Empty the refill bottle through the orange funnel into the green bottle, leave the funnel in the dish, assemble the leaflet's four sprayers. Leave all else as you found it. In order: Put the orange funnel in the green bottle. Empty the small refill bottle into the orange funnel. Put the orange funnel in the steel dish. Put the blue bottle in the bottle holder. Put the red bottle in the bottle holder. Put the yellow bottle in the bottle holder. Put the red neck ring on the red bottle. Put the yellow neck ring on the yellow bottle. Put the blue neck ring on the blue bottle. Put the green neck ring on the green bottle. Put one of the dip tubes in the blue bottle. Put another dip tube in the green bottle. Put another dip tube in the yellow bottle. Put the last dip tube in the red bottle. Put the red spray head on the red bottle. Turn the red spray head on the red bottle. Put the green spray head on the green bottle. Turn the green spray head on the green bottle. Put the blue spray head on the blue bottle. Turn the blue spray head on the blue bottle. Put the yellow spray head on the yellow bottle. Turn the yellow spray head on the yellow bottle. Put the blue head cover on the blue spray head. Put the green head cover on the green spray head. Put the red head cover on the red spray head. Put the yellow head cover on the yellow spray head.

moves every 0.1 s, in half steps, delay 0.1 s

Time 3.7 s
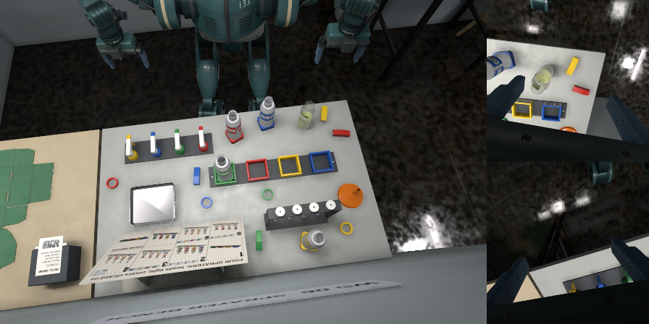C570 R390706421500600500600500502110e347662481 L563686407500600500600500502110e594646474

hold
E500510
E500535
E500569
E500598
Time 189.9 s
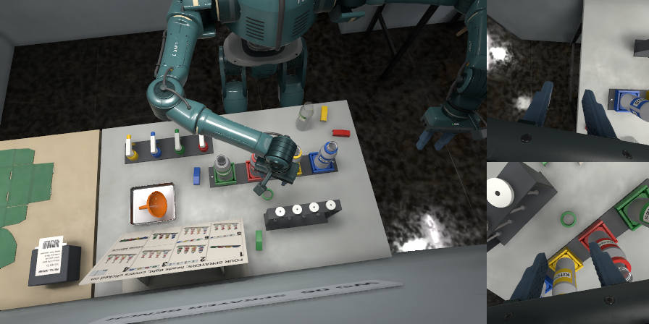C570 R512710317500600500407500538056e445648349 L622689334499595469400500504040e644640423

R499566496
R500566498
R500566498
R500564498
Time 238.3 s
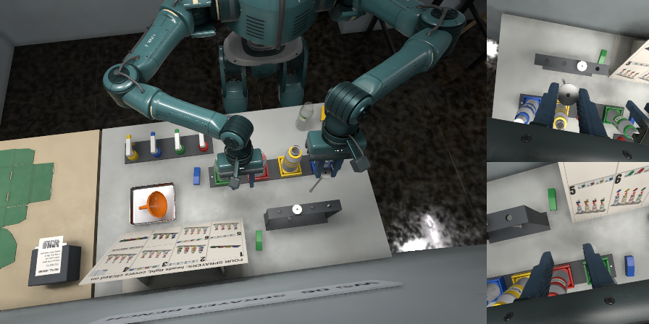C570 R490696308504595470401500487040e420646357 L539663308502595469400500494025e594621372

L486500561500510500500
L486500563502510500500
L486498563502510500500
L486500563502510500500
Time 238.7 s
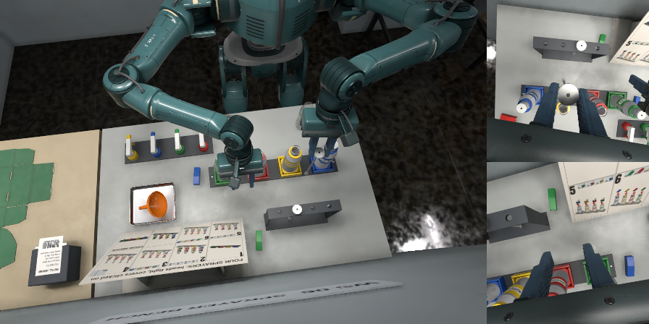C570 R490696308504595470401500487040e420646357 L536663321500595469400500502025e600620375

L486500563500510500500
L486502559500510500500e512490514
L487504551502508500500
L490506543502508500500
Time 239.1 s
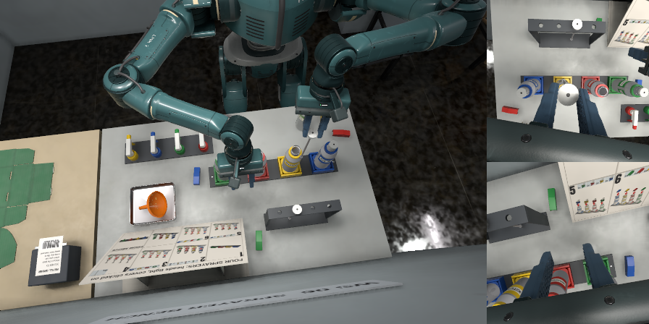C570 R490696308504595470401500488040e420646357 L534664334498595469400500509025e604619378

L493506535
L497508526500504500500
L498510518
L499510510
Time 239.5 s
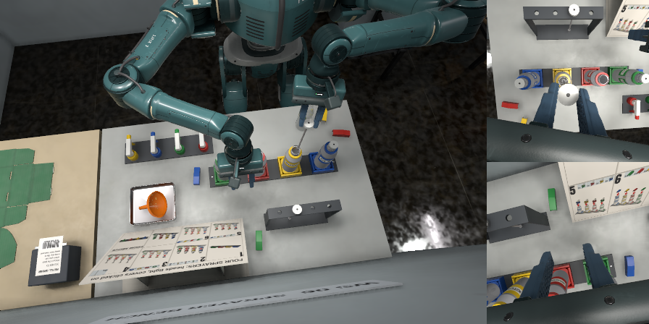C570 R490696308504595470401500487040e420646357 L532665340496595469401500513025e606618379

hold
L500504500
hold
hold
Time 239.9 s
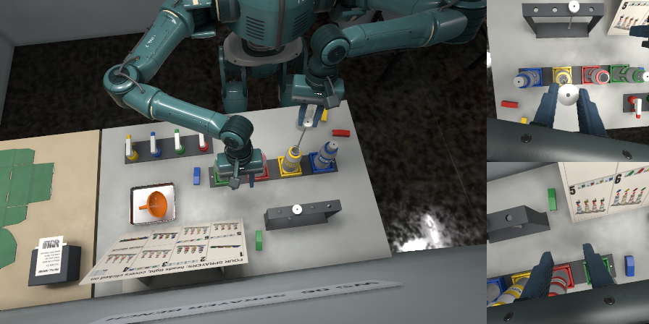C570 R490696308504595470401500488040e420646357 L532666341496595470401500513025e606619379

L498500500500502500500
hold
hold
hold
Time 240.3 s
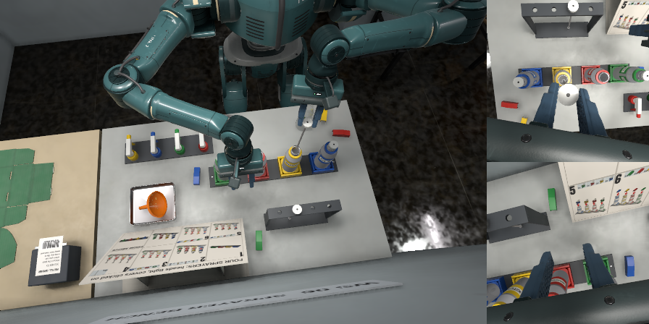C570 R490696308504595470401500487040e420646357 L532666341496595470401500514025e606619379

L502504500
L502508500
L500512500
L500518500
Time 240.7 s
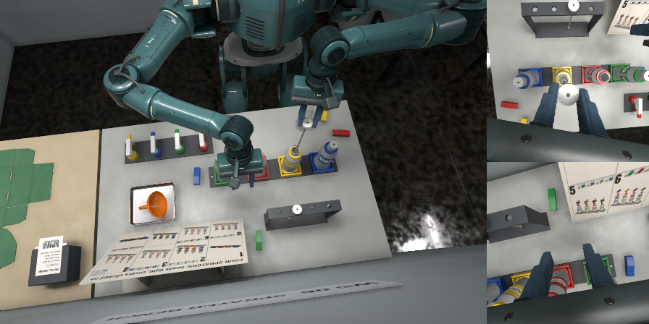C570 R490696308504595470401500487040e420646357 L532667341496595470401500514025e606619379

L500522500
L500528500
L500532500
L500538500
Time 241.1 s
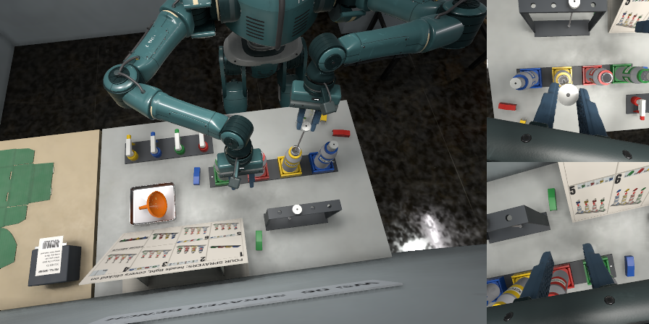C570 R490696308504595470401500487040e420646357 L532673341496595470401500514025e607621378

L500540500
L500544502
L500548500
L500550500
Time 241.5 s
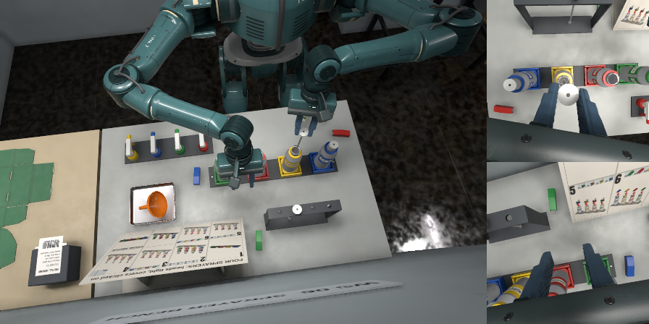C570 R490696308504595470401500488040e420646357 L532681341496595470401500514025e607625377

L500550502e499516494
L498550502
R500500500 L500550500
L500552498
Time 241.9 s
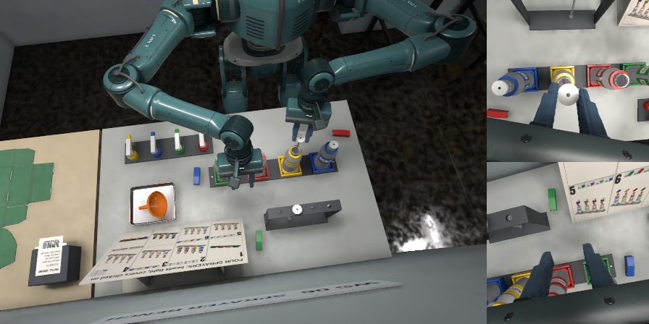C570 R490696308504595470401500488040e420646357 L532692342496595470401500514025e607630375

L500552498
L500548498
L500540500
L498526500
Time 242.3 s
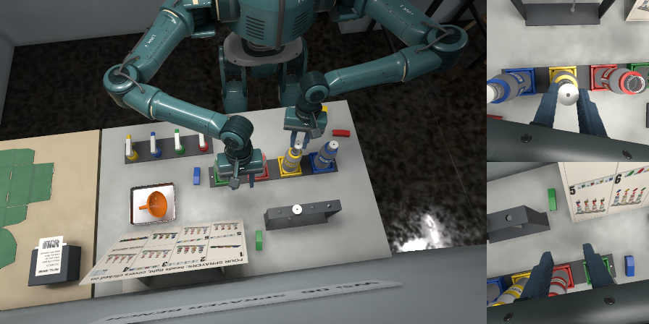C570 R490696308504595470401500488040e420646357 L532703341496595470401500514025e606636374

L500516502
L500508500
hold
L500500500
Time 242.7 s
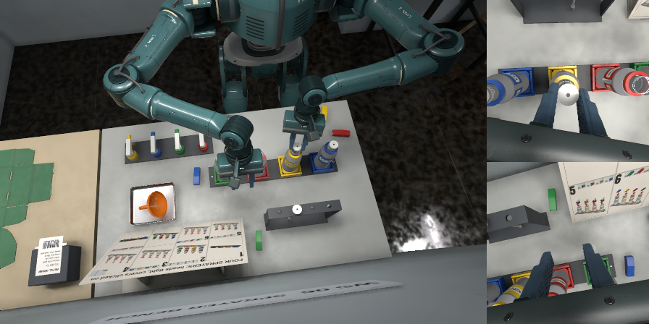C570 R490696308504595470401500487040e420646357 L532706341496595470401500514025e606638373

hold
hold
hold
L502502500
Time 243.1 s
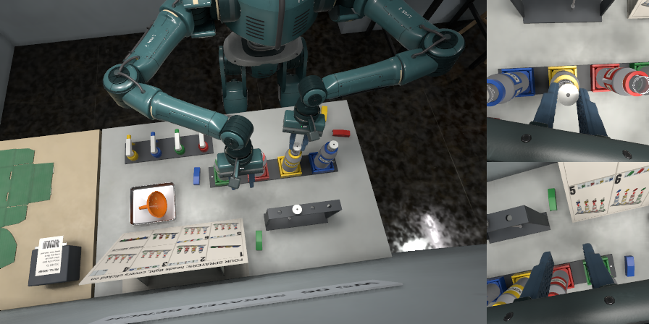C570 R490696308504595470401500487040e420646357 L532706341496595470401500514025e606638373

L502504500
L502506502
L500506502
L500506500
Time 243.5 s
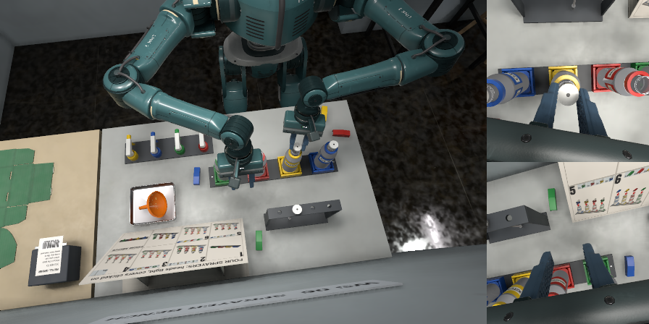C570 R490696308504595470401500487040e420646357 L532707342496595470401500514025e606638373

L500506500
L500506500
L500506500
L500506500
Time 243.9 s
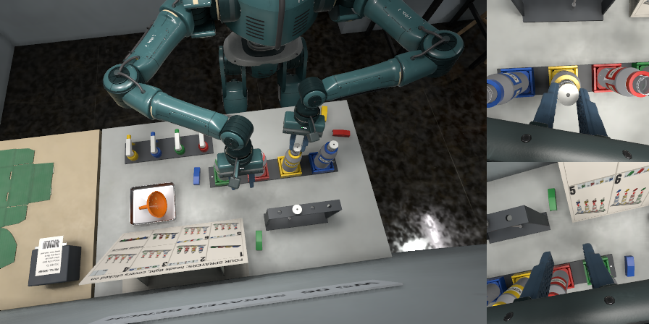C570 R490696308504595470401500487040e420646357 L532708341496595470401500514025e606639373

L502508500
L502508500
L500506500
L500500500
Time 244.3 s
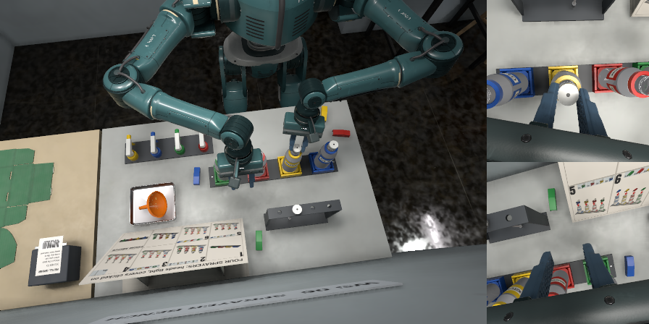C570 R490696308504595470401500488040e420646357 L532709342496595469401500514025e606640373

hold
hold
hold
hold
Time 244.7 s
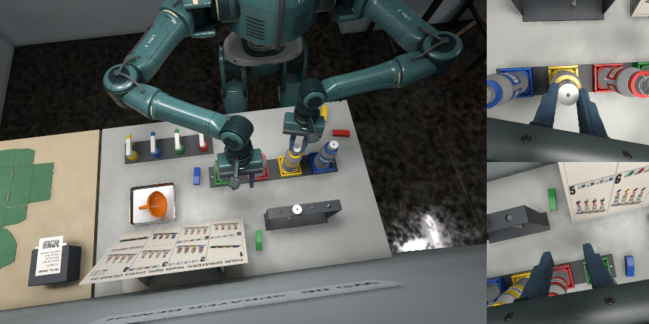C570 R490696308504595470401500488040e420646357 L532709342496595470401500514025e606640373

hold
L500500500500500500515
hold
hold
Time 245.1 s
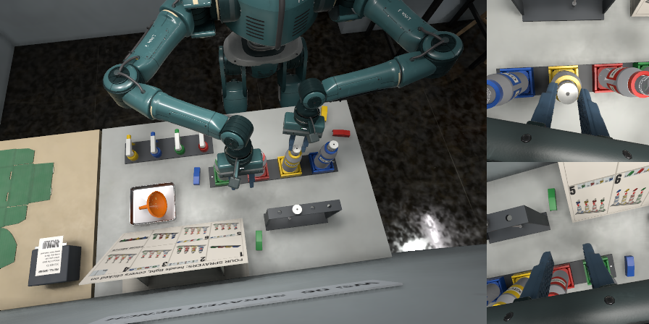C570 R490696308504595470401500488040e420646357 L532709342496595470401500514033e606640373

hold
hold
hold
L500496500
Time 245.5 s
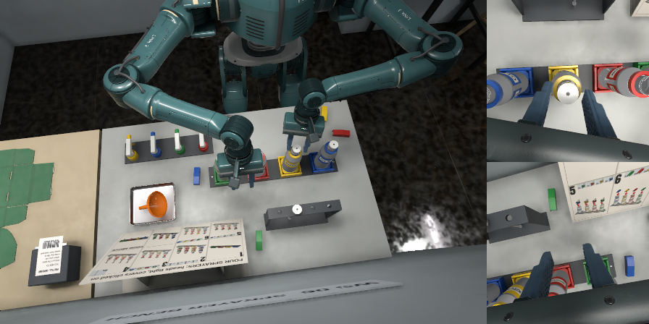C570 R490696308504595470401500487040e420646357 L532709342496595470401500514040e606640373

L500492500
L500486500
L502482500
L504476501
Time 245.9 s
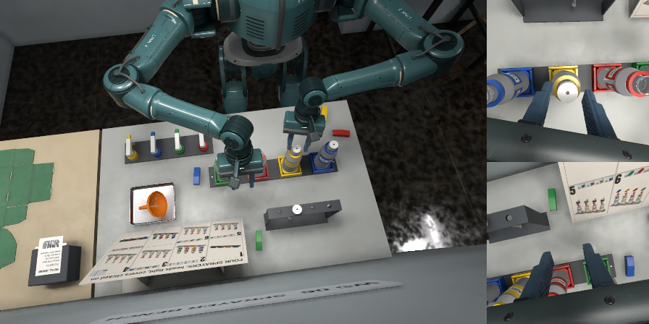C570 R490696308504595470401500488040e420646357 L532707342496595470401500514040e606639373

L508472501
R504500499 L518470504
R508500497 L531470506
R515500496 L546472504
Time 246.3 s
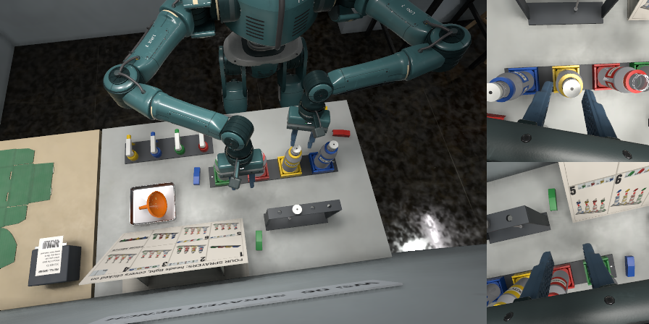C570 R490696308504595470401500487040e420646357 L535701342496595470401500514040e609636375

R523500493 L560476506
R534498488 L570480507
R544498486 L577480510
R548498484 L581484511e559494562
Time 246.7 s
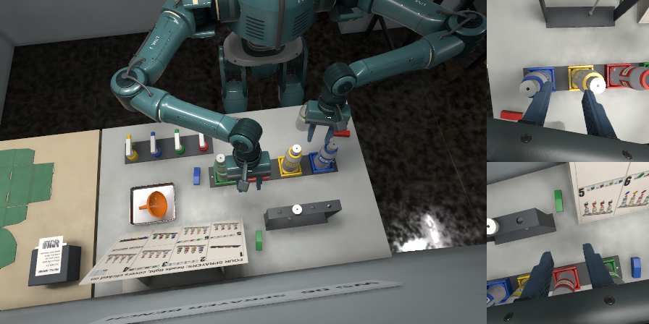C570 R496696306504595470401500488040e425646355 L548696343496595469401500514040e619635383

R552498485 L584488509502500498500
R552498485 L586492509506500499500
R554498485 L588494509506498499500
R553498483 L590498510506498499500
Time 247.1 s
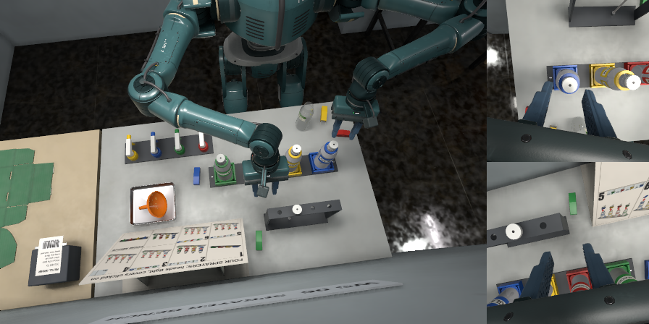C570 R507695303504595470401500488040e435646351 L566694346496596472401500514040e632635397

R551496482 L592500508508500499500
R548498484498500500500 L594502506508500499500
R548502486 L596504504508500497500e527508560
R542508485 L596504506508500497500
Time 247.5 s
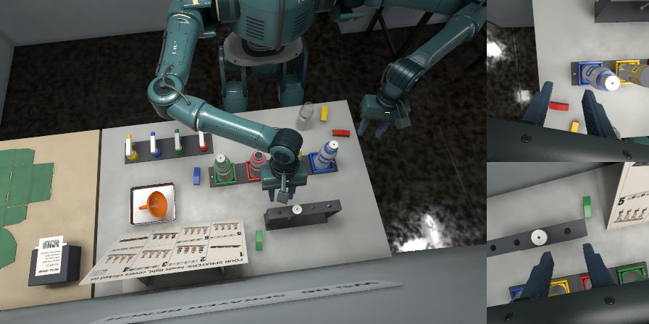C570 R518695299504595470401500488040e447646349 L586694347497597477401500513040e640638411

R534514486500500500504 L592504508508500499500
R528518487 L590504510508498499500
R526520489 L586502509508498499500
R522522489498500500497 L572502507506500499500
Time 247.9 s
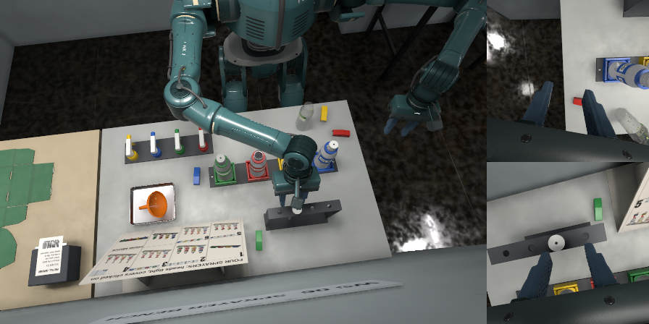C570 R525698296504595470401500488044e456647349 L605694349497598483401500513040e644641422

R518522488 L558502505504500499500
R515518490 L540500505
R513514494 L526500503502500498500
R509510495 L512500500
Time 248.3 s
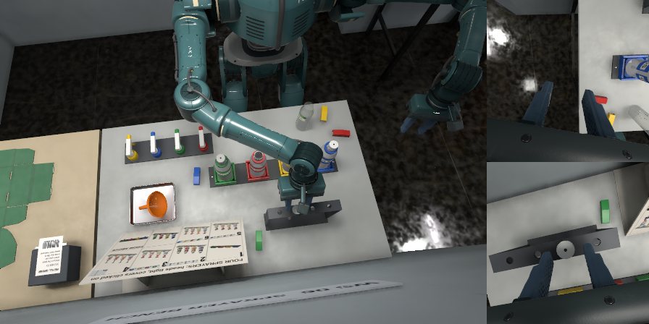C570 R529702294504595469401500488041e461649349 L616695350498599486401500513040e645642428

R504506497
hold
hold
R500500500
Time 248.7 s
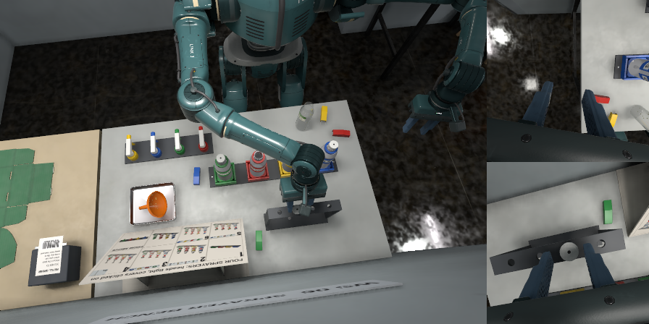C570 R530703294504595469401500488041e463650349 L618695350498599486401500513040e645642428

hold
hold
R500502500
hold
